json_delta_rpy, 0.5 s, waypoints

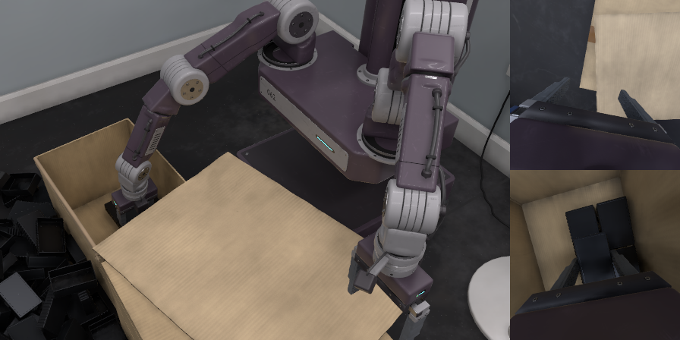R 490 -286 61, 1 -26 -96, -100 -7 0, 69. L 330 461 453, 0 0 -100, 0 -100 0, 110. Camera 764 760 1257, -39 -60 -70, -84 54 0

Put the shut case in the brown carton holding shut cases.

{"right": {"position": {"x": 0.3, "y": 0.0, "z": -0.5}, "rotation": {"roll": 0.0, "pitch": 0.1, "yaw": 0.0}, "grip": 0.80}, "left": {"position": {"x": 0.4, "y": 0.4, "z": 0.1}, "rotation": {"roll": 0.0, "pitch": -0.1, "yaw": 0.0}}}
